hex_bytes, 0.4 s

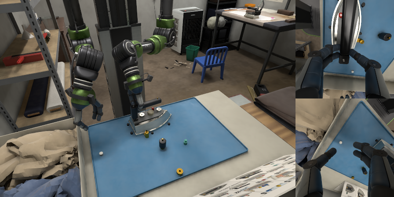R -233 460 492, 0 100 1, 45 -1 89, 41, tips 0 -30 145, 12 29 147, -12 29 146. L -65 488 613, 3 100 0, 44 -2 -90, 18, tips 0 18 145, 12 -17 146, -12 -18 145. Base. Camera 1419, -2 59 81, 100 4 0

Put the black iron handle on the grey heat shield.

800800800800800800ABE8008008008008008008008008007F27FC82F800800800F89800800800800800800800800800800800800
